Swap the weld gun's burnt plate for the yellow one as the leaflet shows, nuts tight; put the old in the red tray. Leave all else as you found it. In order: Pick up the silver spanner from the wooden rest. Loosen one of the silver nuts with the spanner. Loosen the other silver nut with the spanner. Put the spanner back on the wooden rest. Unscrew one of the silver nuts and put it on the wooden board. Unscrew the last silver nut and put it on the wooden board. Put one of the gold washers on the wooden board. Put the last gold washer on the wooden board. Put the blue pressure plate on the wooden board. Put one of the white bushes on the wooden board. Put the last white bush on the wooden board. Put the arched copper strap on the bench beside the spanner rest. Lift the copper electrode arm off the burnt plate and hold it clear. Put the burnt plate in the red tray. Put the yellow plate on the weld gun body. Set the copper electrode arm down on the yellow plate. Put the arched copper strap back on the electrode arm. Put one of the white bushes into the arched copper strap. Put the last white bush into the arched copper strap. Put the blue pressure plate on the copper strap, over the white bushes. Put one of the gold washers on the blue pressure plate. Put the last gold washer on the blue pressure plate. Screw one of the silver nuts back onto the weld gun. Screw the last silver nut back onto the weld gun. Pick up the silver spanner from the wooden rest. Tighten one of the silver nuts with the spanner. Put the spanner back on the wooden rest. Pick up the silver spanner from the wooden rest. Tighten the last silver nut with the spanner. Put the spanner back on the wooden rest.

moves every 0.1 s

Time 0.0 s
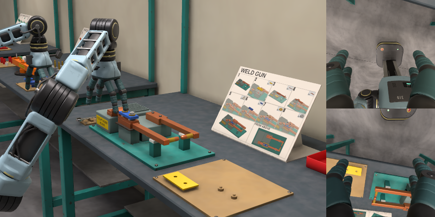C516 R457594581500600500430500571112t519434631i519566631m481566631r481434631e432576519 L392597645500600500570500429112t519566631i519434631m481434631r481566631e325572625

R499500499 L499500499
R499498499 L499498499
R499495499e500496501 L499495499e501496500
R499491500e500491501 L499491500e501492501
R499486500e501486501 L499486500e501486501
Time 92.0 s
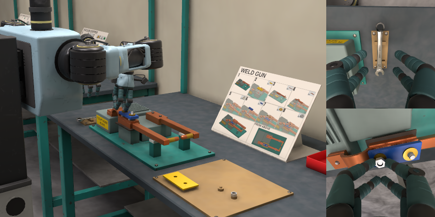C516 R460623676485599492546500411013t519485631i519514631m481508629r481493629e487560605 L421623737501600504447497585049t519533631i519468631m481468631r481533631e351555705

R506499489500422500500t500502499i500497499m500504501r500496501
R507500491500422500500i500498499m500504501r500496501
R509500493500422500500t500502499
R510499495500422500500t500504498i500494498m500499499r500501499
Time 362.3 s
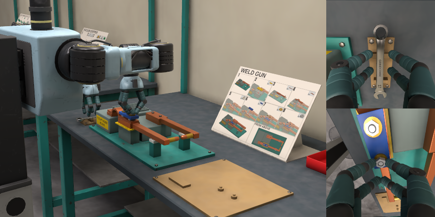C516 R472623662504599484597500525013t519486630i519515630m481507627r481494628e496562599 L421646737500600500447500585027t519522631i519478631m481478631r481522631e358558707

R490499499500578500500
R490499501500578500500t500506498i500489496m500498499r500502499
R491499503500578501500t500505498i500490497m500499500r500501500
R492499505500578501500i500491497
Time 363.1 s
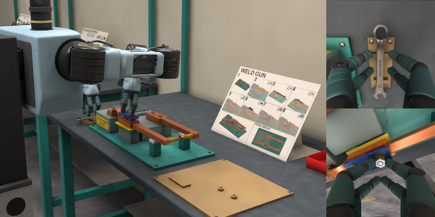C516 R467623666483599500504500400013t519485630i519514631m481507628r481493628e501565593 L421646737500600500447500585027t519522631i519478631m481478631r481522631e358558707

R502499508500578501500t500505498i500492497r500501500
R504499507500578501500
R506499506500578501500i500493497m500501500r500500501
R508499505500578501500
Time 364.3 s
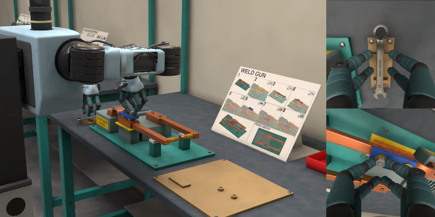C516 R474623669510598514420500560014t519485631i519515631m481508629r481492629e502563593 L421646737500600500447500585027t519522631i519478631m481478631r481522631e358558707

Rm500501500r500499500
Rt500504499i500495498r500498500
R498499499500487500500t500502499i500498499r500499500
R495499501500463500500t500499500i500499500m500499500r500501500
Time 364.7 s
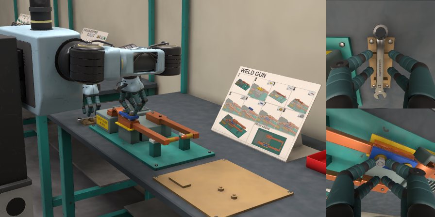C516 R474623669510598514418500558014t519485631i519515631m481509629r481491629e502563593 L421646737500600500447500585027t519522631i519478631m481478631r481522631e358558707

R492499501500441500500t500498500i500502500m500502500r500499500
R491499500500428500500t500497500i500504500m500503500r500497500
R490499498500424500500t500497500i500503500
R490499497501422500500t500498500
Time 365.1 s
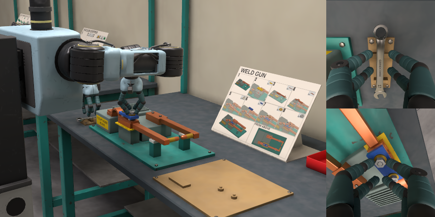C516 R471623670498599517401500489020t519482631i519518631m481511629r481489629e503563591 L421646737500600500447500585027t519522631i519478631m481478631r481522631e358558707

R491499495501422500500
R492499492501422500500t500501500m500504501r500495501
R493500490500422500500t500501500m500506502r500494502
R495500489500422500500m500506502r500494502
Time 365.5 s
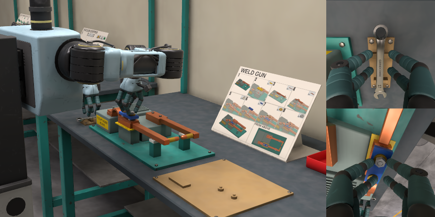C516 R468623668485599509446500416021t519481631i519518631m481514629r481486630e502565591 L421646737500600500447500585027t519522631i519478631m481478631r481522631e358558707

R497499489500422500500
R500499488501422500500
R502499488501422500500m500502500
R504499489500422500500r500499500
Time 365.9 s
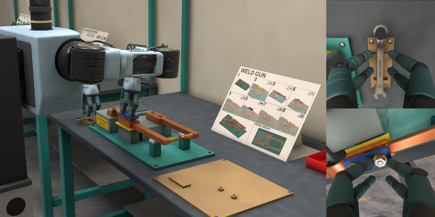C516 R467623665484599495532500405020t519482631i519518631m481518631r481482631e500565594 L421646737500600500447500585027t519522631i519478631m481478631r481522631e358558707

R506499490500422500500m500501500
R507499492500422500500
R509500494500422500500
R510500496500422500500
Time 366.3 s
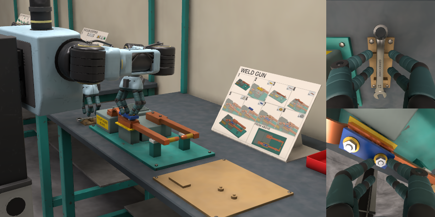C516 R470623662494599484594500466020t519482631i519518631m481519631r481482631e497563598 L421646737500600500447500585027t519522631i519478631m481478631r481522631e358558707

R510499498500422500500
R510499500500422500500
R509499503500422500500
R508499505500422500500
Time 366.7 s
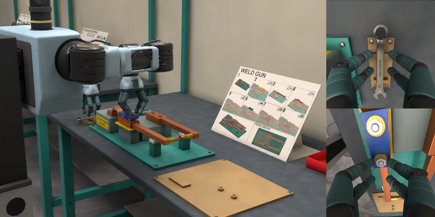C516 R473623662509599485585500552020t519482631i519518631m481519631r481481631e496561599 L421646737500600500447500585027t519522631i519478631m481478631r481522631e358558707

R507500506500422500500t500504500i500496500m500496500r500504500
R505500507500422500500
Rt500501500i500498500m500498500r500502500
R500499499500495500500t500503498i500493497m500495498r500506497
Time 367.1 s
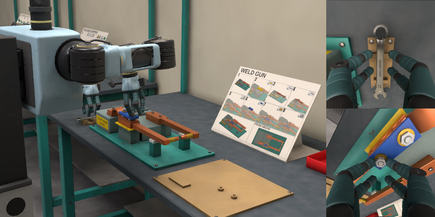C516 R475623665517599497518500598017t519484631i519517631m481516631r481485631e497559597 L421646737500600500447500585027t519522631i519478631m481478631r481522631e358558707

R498499494500538500500t500506497i500489495m500491496r500510496
R495499491500563500500i500490496m500492497r500509497
R493499490500572500500t500506498i500490496m500494497r500506497
R492499491500574500500i500490496r500504498
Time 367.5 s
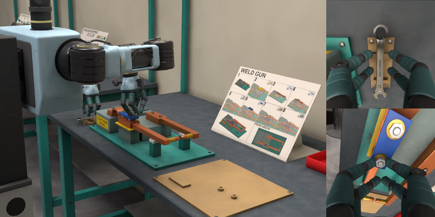C516 R474624663513599488566500575014t519485630i519515630m481508627r481493628e496560599 L421646737500600500447500585027t519522631i519478631m481478631r481522631e358558707

R491499493500575500500t500507498i500488496m500496499r500504499
R490499495500575500500
R490499497500575500500
R490499499500574500500
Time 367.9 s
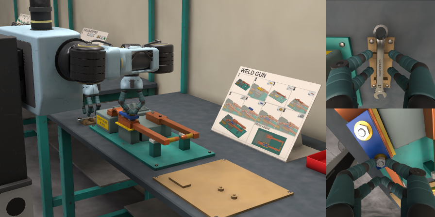C516 R471623662499599483600500499013t519486630i519515631m481507628r481494628e496562598 L421646737500600500447500585027t519522631i519478631m481478631r481522631e358558707

R490499501500574500500
R491499503499574500500
R492498505500574500500i500489496m500498499r500502499
R494499506500575500500
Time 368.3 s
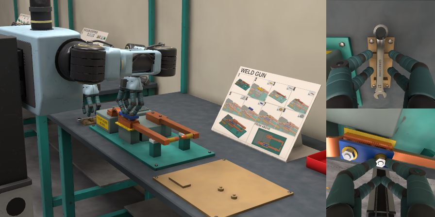C516 R468624663487599489565500424013t519486630i519515631m481507628r481494628e498564596 L421646737500600500447500585027t519522631i519478631m481478631r481522631e358558707

R496499507500575500500t500505498i500490496m500499499r500501499
R498499508500575501500
R500498508500574501500i500491497m500499500r500500499
R502498508500574501500t500507498i500489496m500498499r500502499
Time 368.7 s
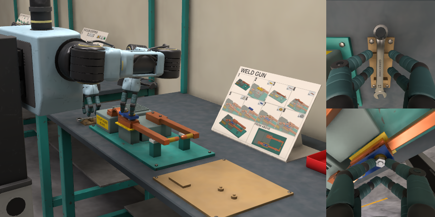C516 R467624667483598503486500401013t519485630i519515631m481508628r481493628e501565593 L421646737500600500447500585027t519522631i519478631m481478631r481522631e358558707

R504498507500575500500m500497499r500503499e505500494
R506499506500575500500t500508498i500488496m500496499r500504499e503502496
R507499504500575500500t500508497e502500497
R508499503500575500500
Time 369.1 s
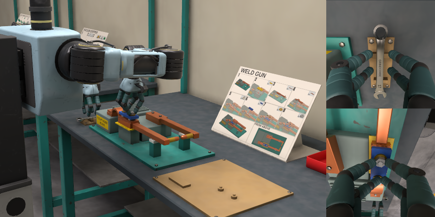C516 R469624670491599514416500446013t519485631i519514631m481507628r481494628e503565591 L421646737500600500447500585027t519522631i519478631m481478631r481522631e358558707

R509499501500575500500t500503499i500495498m500504501r500497501
R509499499500574500500i500496499m500504502r500496502
R508498497501562500500t500502500i500498499m500506502r500494502
R505498497501539500500t500504499i500495498m500502501r500498501
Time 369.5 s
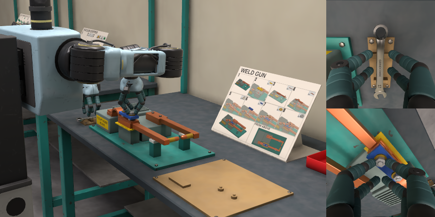C516 R472624670503599517401500517014t519485631i519515631m481510629r481491629e502564591 L421646737500600500447500585027t519522631i519478631m481478631r481522631e358558707

R502499498i500494498m500499500r500501500
R500499498500506500500i500495499m500499500r500501500
Rt500503499
Ri500496499m500502500r500498500
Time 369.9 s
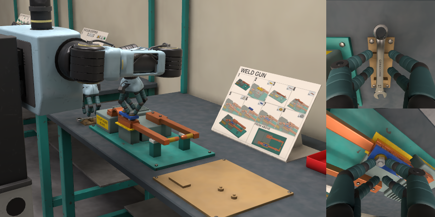C516 R473623670507598516408500540014t519485631i519515631m481510630r481491629e502564592 L421646737500600500447500585027t519522631i519478631m481478631r481522631e358558707

Rt500502499i500497499r500497501
Ri500498499r500498500 L500500498
Rt500501500i500499500m500499500r500501500 L500506498499500499500
Rt500499500i500501500m500499500r500501500 L500512498498500498500
Rt500497500i500503500m500502500r500498500 L499515498
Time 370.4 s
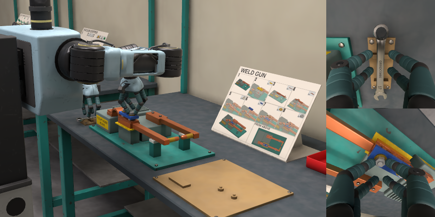C516 R473623670507598516408500540016t519484631i519516632m481511629r481489630e502564592 L421648737501600499447502585027t519522631i519478631m481478631r481522631e358559707

R500498499t500495500i500505500m500505500r500495500 L499514499
R500490499t500495500m500507501r500492501 L499509499
R501479497500499500500t500498500m500506501r500493501
R505464490500493500500m500505501r500495501 L500500498
